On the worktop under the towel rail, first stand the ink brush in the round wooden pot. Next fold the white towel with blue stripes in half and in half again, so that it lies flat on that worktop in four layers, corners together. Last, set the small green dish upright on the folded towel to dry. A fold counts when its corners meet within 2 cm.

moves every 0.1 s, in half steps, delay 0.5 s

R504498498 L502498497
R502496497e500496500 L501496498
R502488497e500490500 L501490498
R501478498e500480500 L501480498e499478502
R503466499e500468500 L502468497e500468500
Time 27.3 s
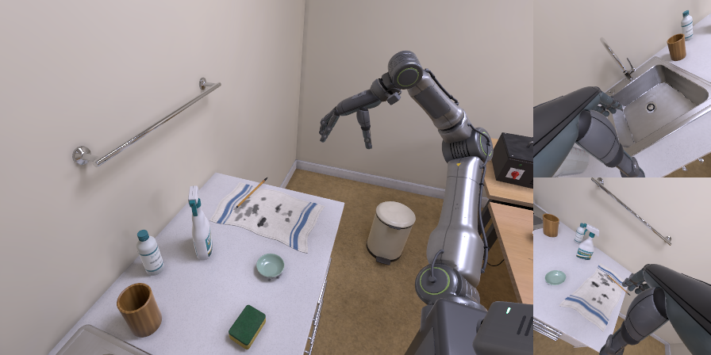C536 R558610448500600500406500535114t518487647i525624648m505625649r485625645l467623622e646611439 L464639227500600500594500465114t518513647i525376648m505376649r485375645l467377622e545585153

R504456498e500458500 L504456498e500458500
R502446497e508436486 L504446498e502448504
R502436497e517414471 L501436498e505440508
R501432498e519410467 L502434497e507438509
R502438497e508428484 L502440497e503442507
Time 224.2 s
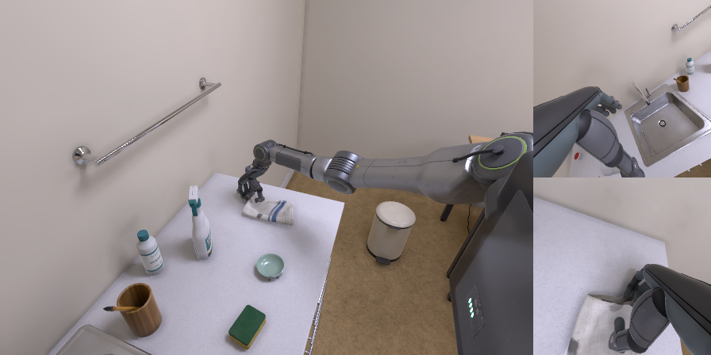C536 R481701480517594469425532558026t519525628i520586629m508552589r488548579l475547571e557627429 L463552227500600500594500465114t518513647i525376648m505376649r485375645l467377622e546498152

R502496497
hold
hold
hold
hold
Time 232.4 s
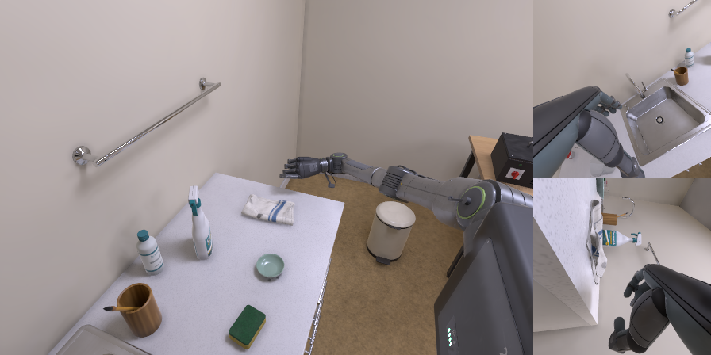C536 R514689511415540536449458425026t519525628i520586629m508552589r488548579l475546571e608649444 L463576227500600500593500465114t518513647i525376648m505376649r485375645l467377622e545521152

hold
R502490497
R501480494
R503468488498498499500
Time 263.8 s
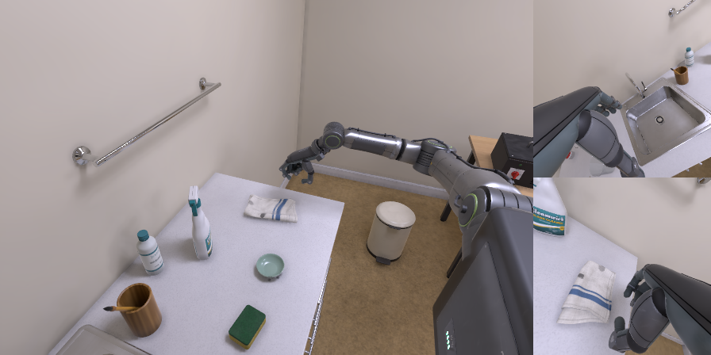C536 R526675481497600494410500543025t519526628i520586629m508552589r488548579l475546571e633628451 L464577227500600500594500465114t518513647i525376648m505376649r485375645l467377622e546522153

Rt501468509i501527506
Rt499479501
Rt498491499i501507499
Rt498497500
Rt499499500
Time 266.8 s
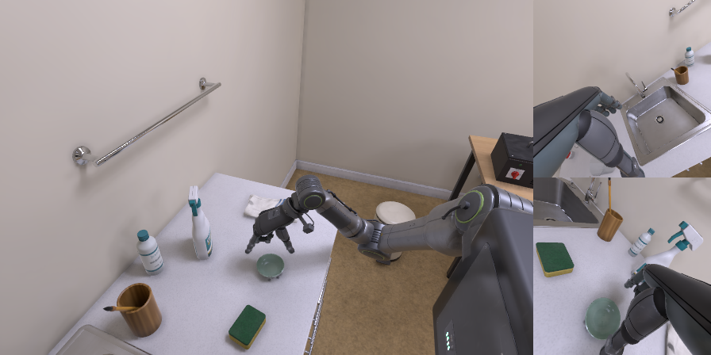C536 R500683401500600500400500498083t518487647i518624648m508552589r488548579l475546571e588684412 L463577226500600500594500465114t518513647i525376648m505376649r485375645l467377622e546522153

hold
hold
R503498502
R502500504
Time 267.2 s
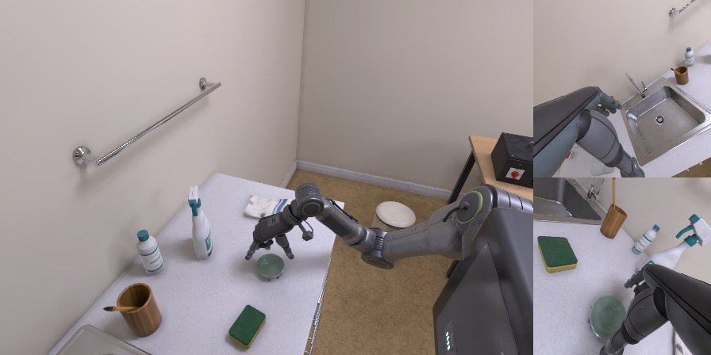C536 R500688400501600500400501497083t518487647i518624648m508552589r488548579l475546571e590687407 L463577226500600500594500465114t518513647i525376648m505376649r485375645l467377622e546522152

hold
R503500502
hold
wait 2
R503504499
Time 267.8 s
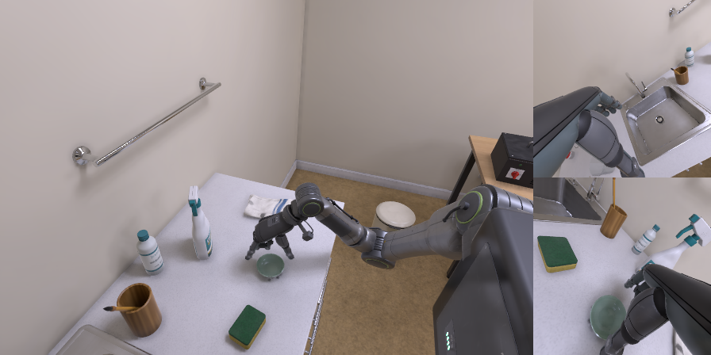C536 R500688401501600500400501498083t518487647i518624648m508552589r488548579l475546571e590687408 L463577226500600500594500465114t518513647i525376648m505376649r485375645l467377622e546522153

R505512499
R507526497
R509534496
R507538497
R505536499
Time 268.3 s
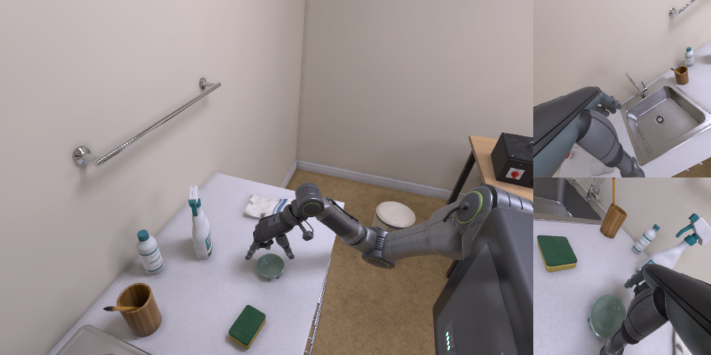C536 R500688401501600500400501498083t518487647i518624648m508552589r488548579l475546571e590687408 L463577226500600500594500465114t518513647i525376648m505376649r485375645l467377622e546522153

R503528499
R502518501
R502510501
hold
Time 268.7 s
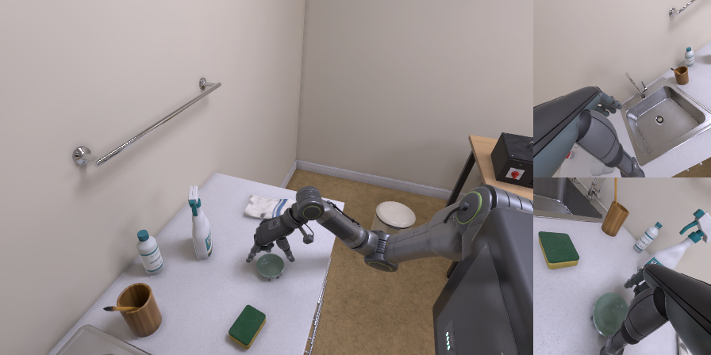C536 R500692400501600500400501497083t518487647i518624648m508552589r488548579l475546571e592689405 L463577226500600500594500465114t518513647i525376648m505376649r485375645l467377622e546522153

hold
hold
Rt500503501i500498501
Rt500506501i500495501
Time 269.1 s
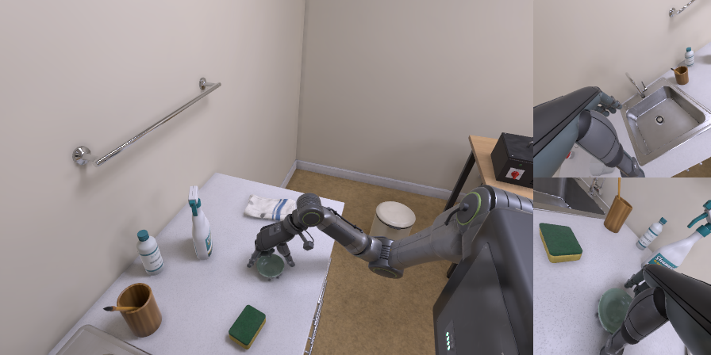C536 R501697400501600500400501497083t518487647i518624648m508552589r488548579l475546571e595691402 L463577226500600500594500465114t518513647i525376648m505376649r485375645l467377622e546522153

Rt500509501i500492501
Rt500510500i500491500
Rt500511500i500490500
Rt499511500i499490500
Rt499511500i499490500
Rt500506500i500490500
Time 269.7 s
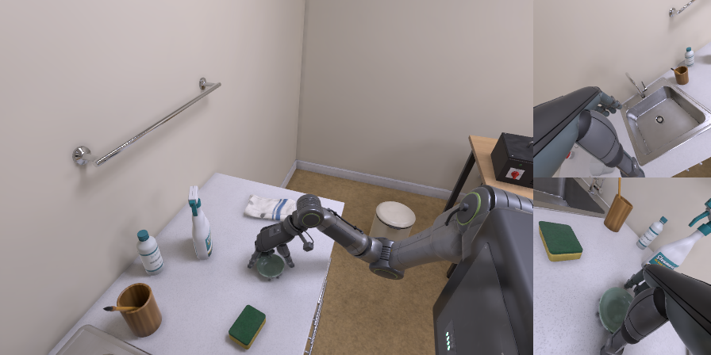C536 R501698400501600500400501498079t518490648i518622649m508552589r488548579l475546571e595692401 L463577226500600500594500465114t518513647i525376648m505376649r485375645l467377622e546522153

Rt501503500i501496500m500500499
Rt501507500i501493501m500500497r500500497l500501498
Rt501512500i501490501m500500496r500500496l501500497
Rm500500496l501500497
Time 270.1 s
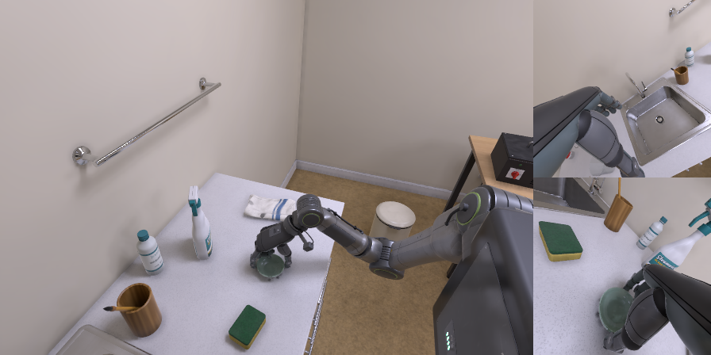C536 R501698400501600500400501498059t518503648i518609649m508552589r488548579l475546571e595692401 L463577226500600500594500465114t518513647i525376648m505376649r485375645l467377622e546522153

Rt500513500i500487500m500500496r500500496l501501497
Rm500500496l501500497
Rm500500496r500500497l500500497
Rm500500496r500501497l500500497
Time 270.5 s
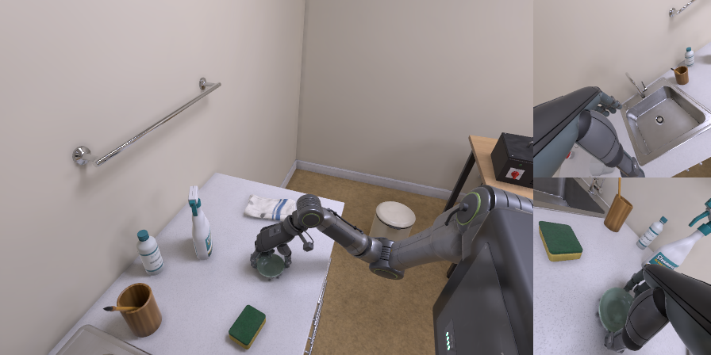C536 R501698400501600500400501498056t518504648i518606649m508552588r488548578l475547570e595692401 L463577226500600500594500465114t518513647i525376648m505376649r485375645l467377622e546522153

hold
R503490499m500500497r499501497l500501497
R503480499m500500497r499501497
R502464501
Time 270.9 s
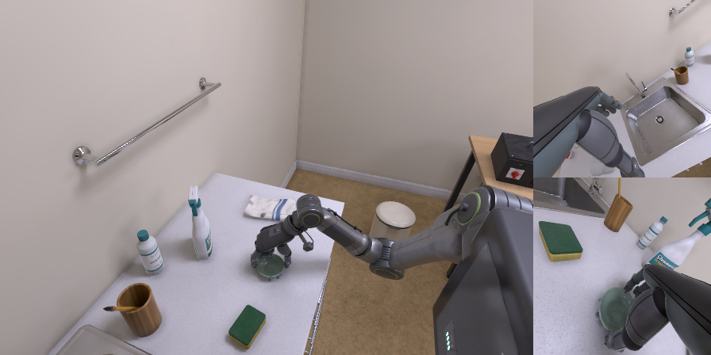C536 R501698400501600500400501498055t518506648i518606649m508552582r489548573l475547566e595692401 L463577226500600500594500465114t518513647i525376648m505376649r485375645l467377622e546522153

R502452504m500501498r500501498l500501499
R500442512500504500500
R497442524498510499500t501513500i501489500m500501499r500502499l500501499
R492454549498518496500
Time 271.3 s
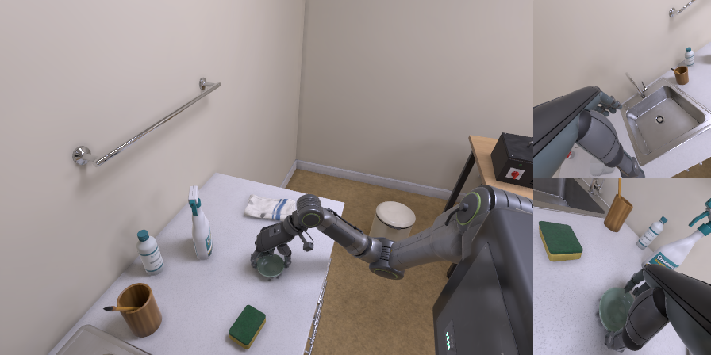C536 R501698400501600500400501498055t518506648i518606649m508552578r489549570l475548563e595692401 L463577226500600500594500465114t518513647i525376648m505376649r485375645l467377622e546522153

R488468574498526496500
R484484600499534495500
R486494617500540496500
R489500628500544496500
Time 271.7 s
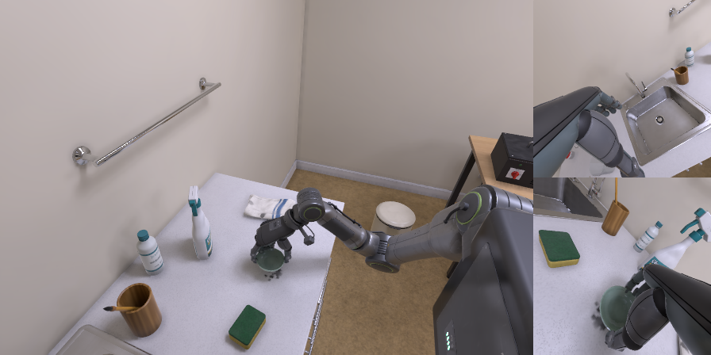C536 R501691401500600500400500498053t518507648i518603649m508553575r488550567l474549561e592688406 L463577226500600500594500465114t518513647i525376648m505376649r485375645l467377622e546522153

R491498632501546498500
R496494632503546499500
R500492633503544502500
R507488632503544502500
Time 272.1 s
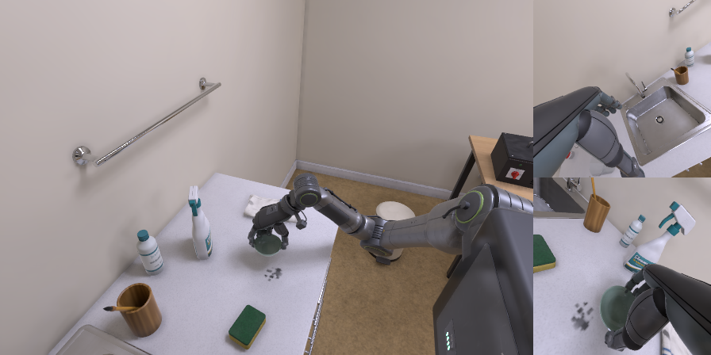C536 R498685412503600499401503512053t518507648i518603649m508553575r488551567l474549560e590680417 L463577226500600500594500465114t518513647i525376648m505376649r485375645l467377622e546523152

R510484632505542503500
R515482628505542503500
R516484621507540504500
R517494604506534506500
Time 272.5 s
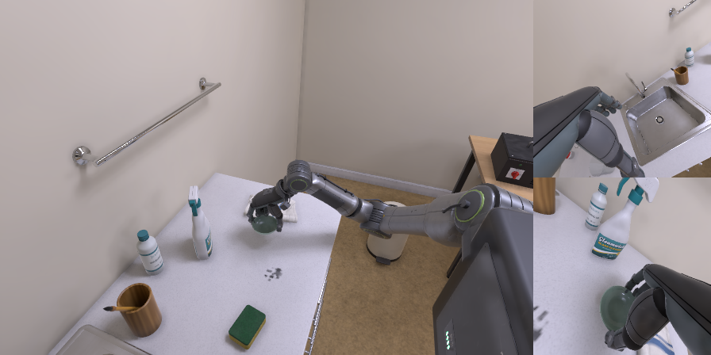C536 R496685434505600497408506538053t518507648i518603649m508553575r488551567l474549560e592672427 L463577227500600500594500465114t518513647i525376648m505376649r485375645l467377622e546523152

R514508583504526505500t499512500
R511524556505518503500
R508534530503510502500
R504536512
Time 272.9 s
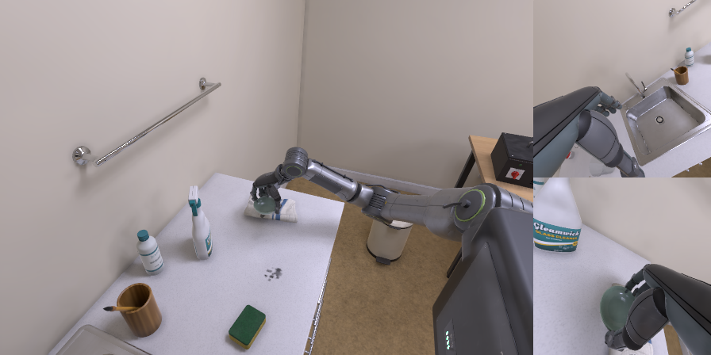C536 R497682458503600497420504560053t518507648i518603649m508553575r488551567l474549560e594663435 L463577227500600500594500465114t518513647i525376648m505376649r485375645l467377622e546523152

R503528502
R503516499
hold
Rt501512500
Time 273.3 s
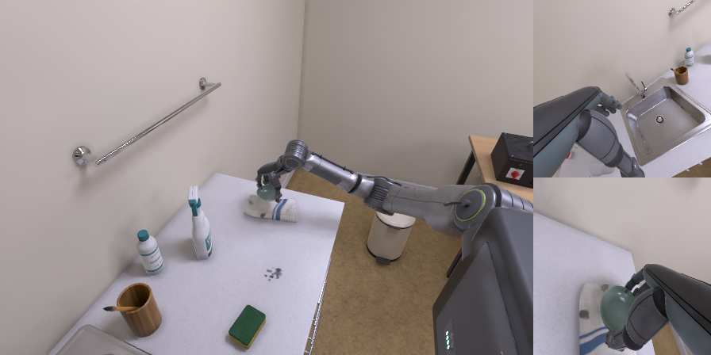C536 R499683474501600499432501574053t517507648i518603649m508553575r488551567l474549560e596658439 L464577227500600500594500465114t518513647i525376648m505376649r485375645l467377622e546523152

hold
hold
hold
hold
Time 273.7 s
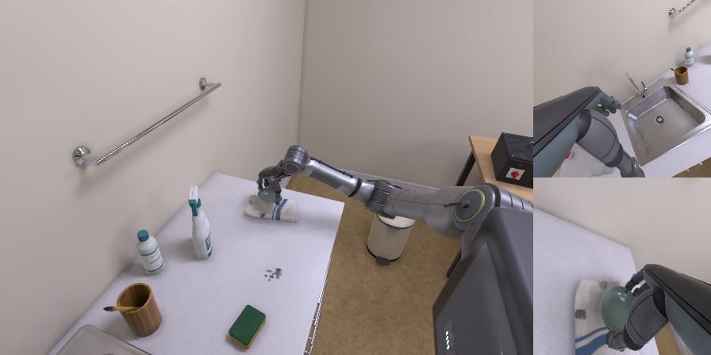C536 R499689476500600499434501575053t517507648i518603649m508553575r488551567l474549560e596661437 L463577227500600500594500465114t518513647i525376648m505376649r485375645l467377622e546523152

R500496496
hold
hold
Rt502512500
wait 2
R503502499500494500500
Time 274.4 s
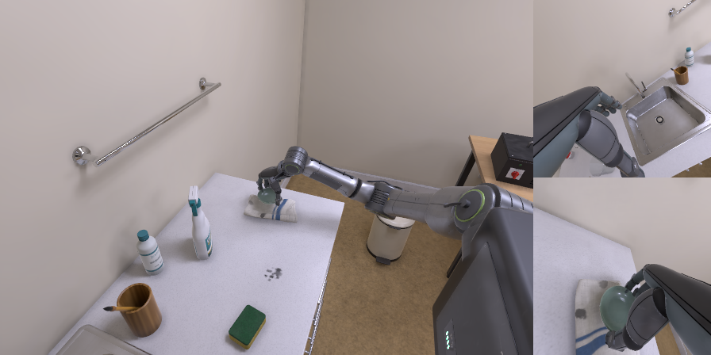C536 R499689475500600500434500575053t517507648i518603649m508553575r488551567l474549560e596661437 L463577227500600500594500465114t518513647i525376648m505376649r485375645l467377622e546523152

R503506499500486500500
R504510500500474500500
R503514499500466500500
R504516500502460501500
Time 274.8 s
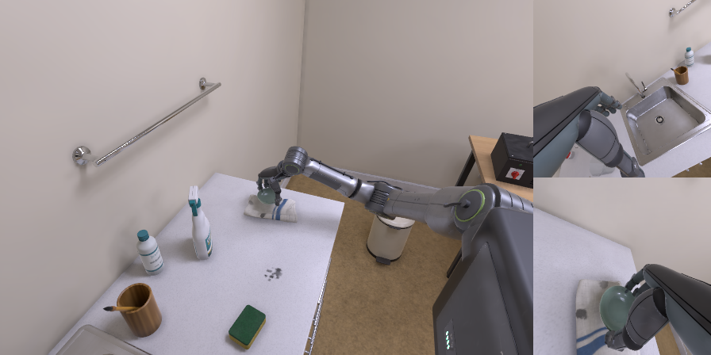C536 R499689475500600500434500575053t518507648i518603649m508553575r488551567l474549560e596661437 L463577227500600500594500465114t518513647i525376648m505376649r485375645l467377622e546523152

R503520499499460502500
R503522499499464502500
R503522499499468502500
R503518499500478500500
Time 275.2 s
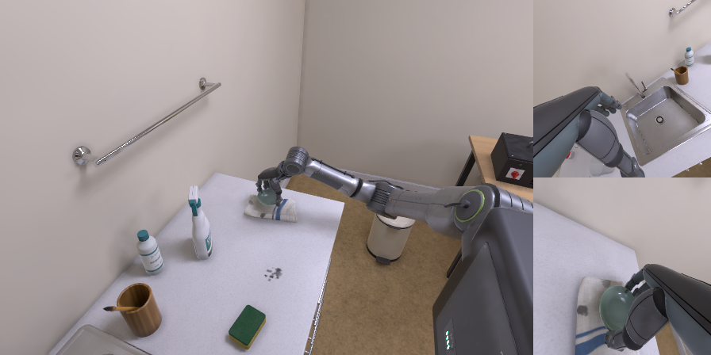C536 R499691475501600500426501568053t519507648i518603649m508553575r488551567l474549560e598661437 L463577227500600500594500465114t518513647i525376648m505376649r485375645l467377622e546523152

R503516499500488500500
R501510498
R501508498
hold
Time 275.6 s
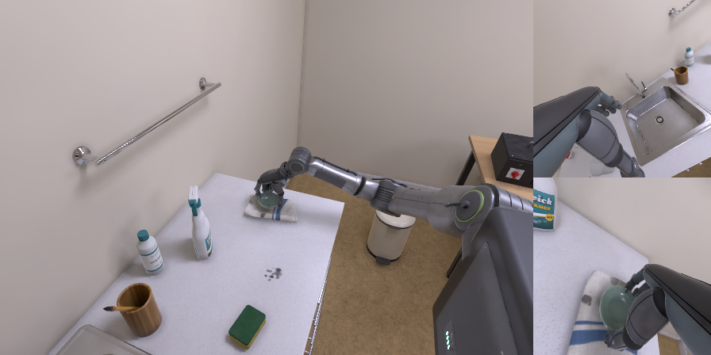C536 R499695475501600500413501549053t519507648i518603649m508553575r488551567l474549560e601660438 L464577227500600500594500465114t518513647i525376648m505376649r485375645l467377622e546523152

hold
hold
Rt500509500i500492500
Rt500503500i500497500
